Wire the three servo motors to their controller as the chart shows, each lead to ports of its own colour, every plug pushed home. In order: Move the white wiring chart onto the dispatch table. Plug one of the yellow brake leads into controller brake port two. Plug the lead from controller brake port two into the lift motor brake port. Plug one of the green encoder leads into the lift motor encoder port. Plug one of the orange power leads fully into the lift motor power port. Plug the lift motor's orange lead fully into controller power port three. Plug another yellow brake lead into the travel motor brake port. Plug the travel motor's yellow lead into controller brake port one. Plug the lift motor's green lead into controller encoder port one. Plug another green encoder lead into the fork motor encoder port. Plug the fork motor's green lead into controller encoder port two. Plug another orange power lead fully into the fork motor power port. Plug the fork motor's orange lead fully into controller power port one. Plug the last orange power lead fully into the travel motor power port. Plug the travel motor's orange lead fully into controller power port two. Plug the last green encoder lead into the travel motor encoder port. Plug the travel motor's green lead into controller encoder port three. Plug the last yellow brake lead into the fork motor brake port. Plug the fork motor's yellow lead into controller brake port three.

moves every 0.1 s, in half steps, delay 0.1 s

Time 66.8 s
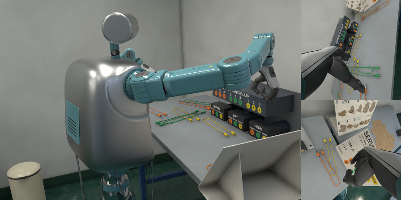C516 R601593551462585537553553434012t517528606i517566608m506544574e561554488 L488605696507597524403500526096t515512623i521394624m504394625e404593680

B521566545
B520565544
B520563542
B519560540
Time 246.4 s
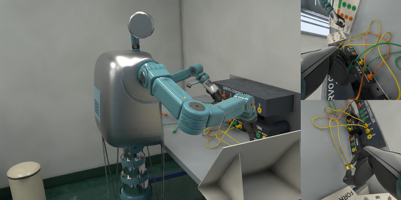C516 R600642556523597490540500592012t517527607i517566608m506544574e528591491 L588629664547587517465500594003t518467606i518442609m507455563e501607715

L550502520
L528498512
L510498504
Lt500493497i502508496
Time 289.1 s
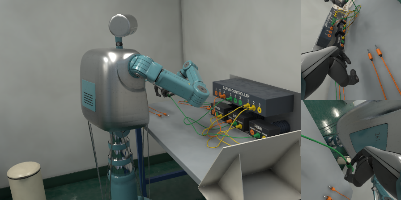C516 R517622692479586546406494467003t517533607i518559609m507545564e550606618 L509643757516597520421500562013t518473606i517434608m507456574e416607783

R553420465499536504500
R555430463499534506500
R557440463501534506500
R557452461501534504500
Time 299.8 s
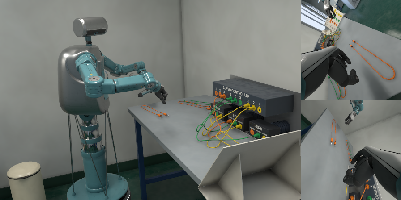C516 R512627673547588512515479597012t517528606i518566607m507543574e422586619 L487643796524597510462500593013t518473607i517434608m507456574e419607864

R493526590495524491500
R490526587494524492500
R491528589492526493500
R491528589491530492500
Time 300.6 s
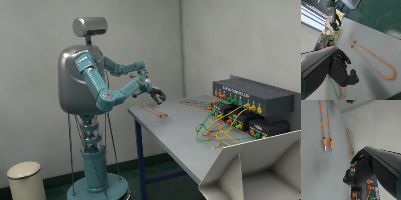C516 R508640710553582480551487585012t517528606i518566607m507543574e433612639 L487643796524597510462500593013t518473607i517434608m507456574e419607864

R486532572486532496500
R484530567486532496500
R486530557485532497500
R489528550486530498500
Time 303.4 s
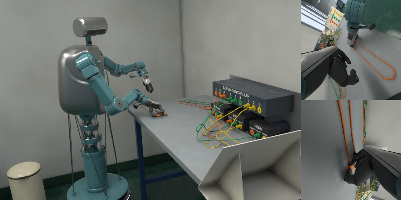C516 R501670734531571436590500543006t517532606i518562608m507543574e434633687 L487643796524597510462500593013t518473607i517434608m507456574e419607864

Rt500501500i500495500
Rt501498499i500500499
Rt501501498i500499498m500500497
hold
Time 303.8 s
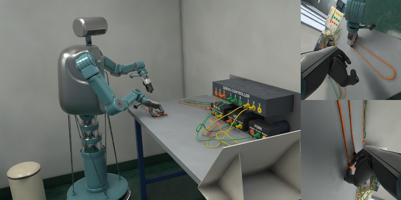C516 R501670734531571436590500543006t518531606i518560607m507544574e434633687 L487643796524597510462500593013t518473607i517434608m507456574e419607864

Rt500503499i500497499m500500497
Rm500500497
R500496500m500500497
R500490500t500502500i501496499m500500497
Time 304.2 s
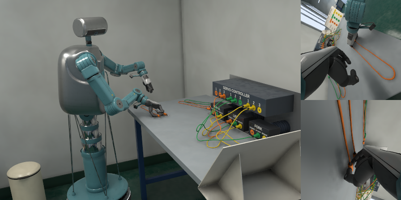C516 R501670734531571436590500543004t518533606i518560607m507544570e434633687 L487643796524597510462500593013t518473606i517434608m507456574e419607864

R502482499m500500497
R500474500m500500497
R500476500
R500488500500502500500m500501498
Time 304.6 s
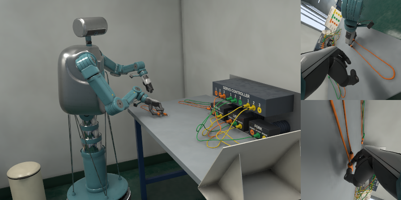C516 R501666734531571436590500543004t518533606i519559608m507544566e435633687 L487643796524597510462500593013t518473607i517434608m507456574e419607864

hold
hold
R500496500
R500472500501496502500t500505497i501494497
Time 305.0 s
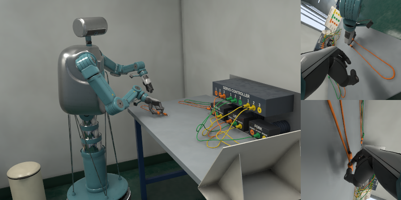C516 R501665733530571436590500543004t518533606i519559608m507545565e435633687 L487643796524597510462500593013t518473606i517434608m507456574e419607864

R500444497504492505500t500508496i501491495e518490483
R501416492507486509500t500509496i501490495m500500499e527484473
R504400486511480514500t500510495i502489494e532478467
R507396477511476517500m500500499
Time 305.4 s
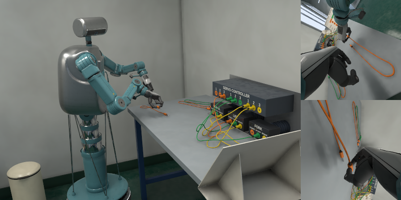C516 R501652733532575442587502550004t518533606i518559608m507545564e438631684 L487643796524597510462500593013t518473607i517434608m507456574e419607864

R511398468509472518500m500500499
R514404460508472517500
R517412453505472516500
R520420445501472514500
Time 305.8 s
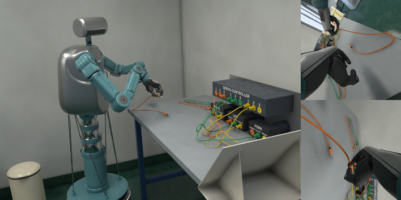C516 R503631726533582453575508566004t518533606i518559608m507545563e445625676 L487643796524597510462500593013t518473607i517434608m507456574e419607864

R521426440500470513500
R522432434497470512500
R523438433496472511500
R521450443495476507500
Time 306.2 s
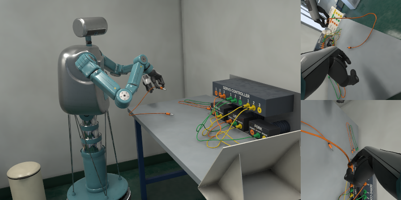C516 R508616713535585460557515581004t518533606i518559608m507545563e451617666 L487643796524597510462500593013t518473607i517434608m507456574e419607864

R515464458495482504500e510464458
R507480477498490501500e506474469
R503492490
hold
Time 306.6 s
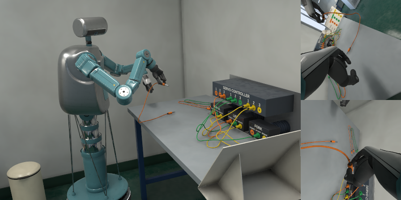C516 R510610706537585463547517586004t518533606i518559608m507545563e454609658 L487643796524597510462500593013t518473607i517434608m507456574e419607864

hold
hold
hold
hold
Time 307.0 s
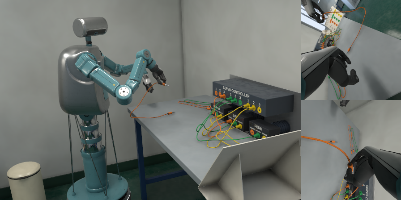C516 R510609706537585462547517586004t518533606i518559608m507545563e454609658 L487643796524597510462500593013t518473607i517434608m507456574e419607864

B501496501
B503489503
B506481506
B509473509
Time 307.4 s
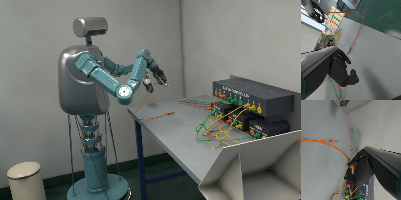C516 R511609704537585462547518587004t518533606i518559608m507545563e455609656 L488643794524597510462500592013t518473607i517434608m507456574e419607862

B511465512
B514458514
B516451516
B517446518
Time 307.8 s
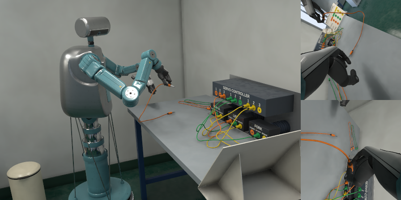C516 R520609693539585464544518588004t518533606i518559608m507545563e464609645 L493643782523597511458500591013t518473607i517434608m507456574e421607850

B519442520
R500500500 B520438521
B521436522
B522434522
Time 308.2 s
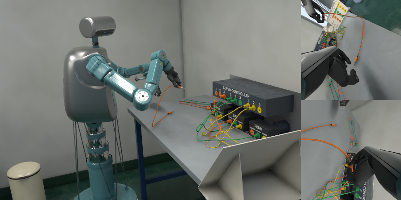C516 R534609677541585466538518591004t518533606i518559608m507545563e480609626 L501643764523597512453500588013t518473607i517434608m507456574e426607828

B522434522
B521435522
B520437521
B520440520
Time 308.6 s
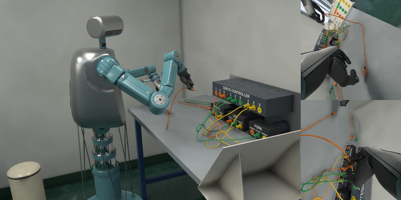C516 R550610659543585469532518593004t518533606i518559608m507545563e500609605 L512643744522597514447500585013t518473606i517434608m507456574e432607803

B519444519
B517448517
B514454515
B512461513
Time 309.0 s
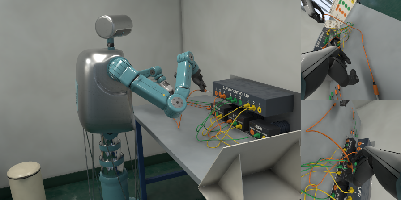C516 R565610646545585472527518595004t518533606i518559608m507545563e519609588 L522643729521597515442500582013t518473607i517434608m507456574e440607782

B510469511
B507477508
B505485505
B502493502
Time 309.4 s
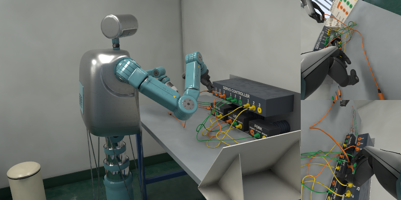C516 R573610639545585473524517596004t518533606i518559608m507545563e530609579 L528643721520597516440500580013t518473606i517434608m507456574e444607770

hold
hold
hold
hold
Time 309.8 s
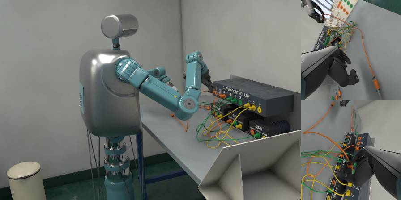C516 R573609639546585473524517596004t518533606i518559608m507545563e531609578 L528643720520597516440500580013t518473607i517434608m507456574e445607769

hold
hold
R508512473497492499500
R516526443496482500500
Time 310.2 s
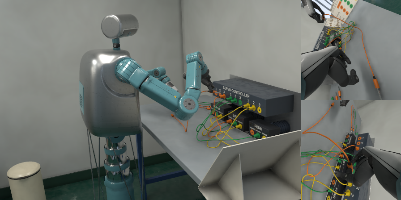C516 R574610639546585473523518596004t518533606i518559608m507545563e531609578 L528643720520597516440500580013t518473607i517434608m507456574e445607769

R517542418493476499500
R507552407492474497500
R496560406491472495500
R488566409492472492500
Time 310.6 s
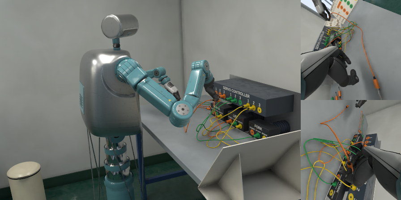C516 R576619621552583477506523597004t518533606i518559608m507545563e523610561 L528643720520597516440500580013t518473606i517434608m507456574e445607768

R484568413493472490500e411494406
R479566417493470488500e408486416
R478560429492470486500e416480428
R481552441494472485500e427478443
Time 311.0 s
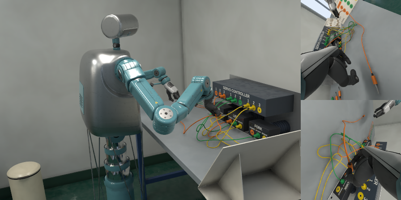C516 R573633603562577486488528595004t518533606i518559608m507545563e505609541 L528643720520597516440500580013t518473607i517434608m507456574e445607768

R484540454495472485500e438482459
R489530465495474485500
R504522479497478488500
R520516487498484490500
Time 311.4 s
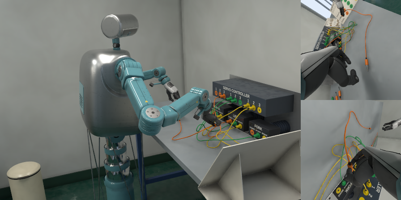C516 R571640595572569496473533590004t518533606i518559608m507545563e492605532 L528643720520597516440500580013t518473607i517434608m507456574e445607768

R544514491499492494500
R560514493
R571516493
R572516495
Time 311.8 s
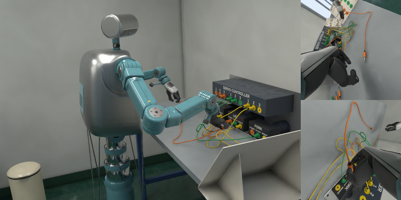C516 R581643593575566500469534589004t518533606i518559608m507545563e495605533 L528643720520597516440500580013t518473607i517434608m507456574e445607768

R570516495
R569516494
R571518497
R568518505
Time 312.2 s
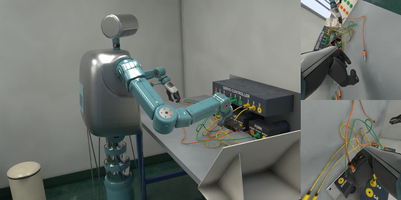C516 R596647592575567500469534589004t518533606i518559608m507545563e505608541 L528643720520597516440500580013t518473606i517434608m507456574e445607768

R560522522
R552526538t500509496
R542528551
R532524558
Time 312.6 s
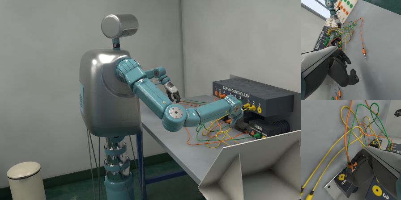C516 R609652598575567500469534589004t517533607i518559608m507545563e515611552 L528643720520597516440500580013t518473607i517434608m507456574e445607768

R514518562
R497514567
R486514567
R483520562t501510495
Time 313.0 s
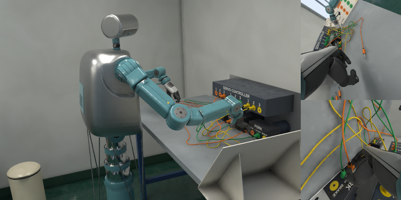C516 R611656611575567500469534589004t517533607i518559608m507545563e520614562 L528643720520597516440500580013t518473607i517434608m507456574e445607768

R490534542
R497542519
R500530504
hold
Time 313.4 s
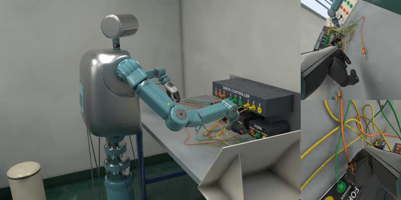C516 R609663619575567500469534589004t518533607i518559608m507545563e520617567 L528643720520597516440500580013t518473607i517434608m507456574e445607768

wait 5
R501500502
hold
hold
hold
R508500503499500507500
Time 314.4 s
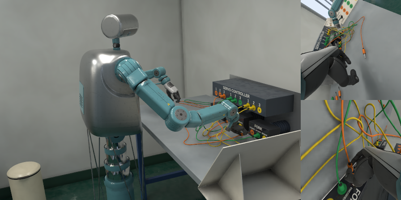C516 R609663619575567500469534589004t518533607i518559608m507545563e520618567 L528643720520597516440500580013t518473607i517434608m507456574e445607768

R516500506495502513500
R519500509496502511500
R517500510
R511500504
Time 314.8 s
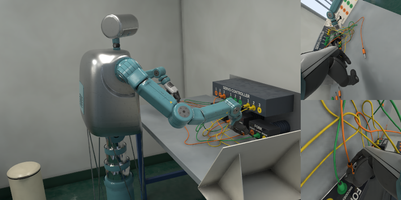C516 R612664620571571498468534588004t518533607i518559608m507545563e524615572 L528643720520597516440500580013t518473607i517434608m507456574e445607768

hold
hold
hold
R507500501500498500500t501515492i503485492
R512500501501496502500t502517490i504483490
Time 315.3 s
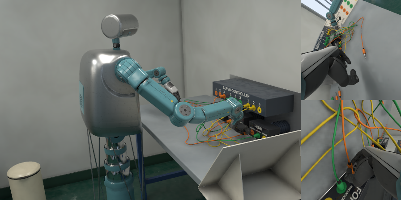C516 R613664620570571498468534588004t518533607i518559608m507545563e525615573 L528643720520597516440500580013t518473607i517434608m507456574e445607768

R512498503499496503500
R515498504
R518498505500496500500
R518498505
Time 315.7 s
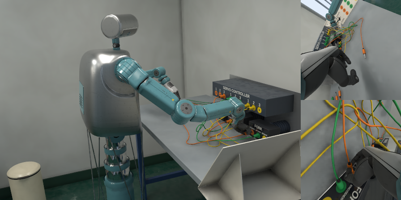C516 R615664621569572500465534587004t519533607i518559608m507545563e527613576 L528643720520597516440500580013t518473606i517434608m507456574e445607768

R512498501500498500500
hold
hold
R503500501t500513493i503487492
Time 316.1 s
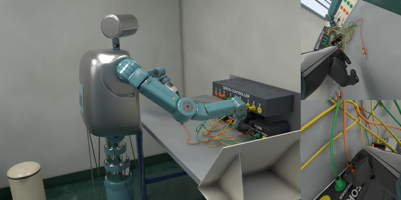C516 R616664621569572501463534587004t520533606i518559608m507545563e529612578 L528643720520597516440500580013t518473607i517434608m507456574e445607768

R500500500t500505498i501495498
Rt500499500i500501500
R499500498
R491500495500502496500t500498500i500502500
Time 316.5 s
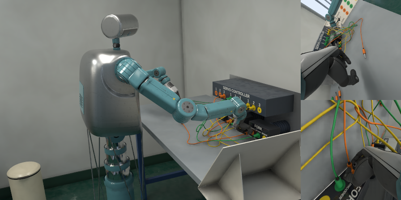C516 R616664622569572501463534587004t520533607i518559608m507545563e528612577 L528643720520597516440500580013t518473607i517434608m507456574e445607768

R482502493503504492500t500497500i500502500
R475504489504504489500t500496500i500503500
R478502490504504489500t499498500i499504500m500500502
R485500496t499501500m500499506
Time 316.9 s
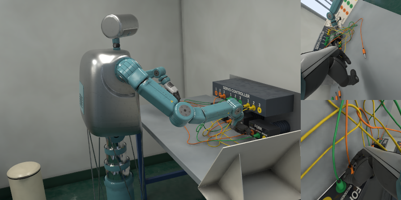C516 R613664620573569501467534588009t520529607i518562608m507545563e524616572 L528643720520597516440500580013t518473607i517434608m507456574e445607768

Rt499502500i500501500m500500506
R500500500t499501500m500500506
Rt499503500i501496500m499500506
Rt499505500i501494500
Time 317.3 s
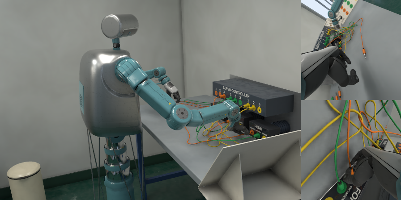C516 R611664619575567500469534589009t519530607i518564608m507544570e521617569 L528643720520597516440500580013t518473607i517434608m507456574e445607768

Ri500494500
Ri500494500m500500501
Ri501494500
Rt500502500i501494499
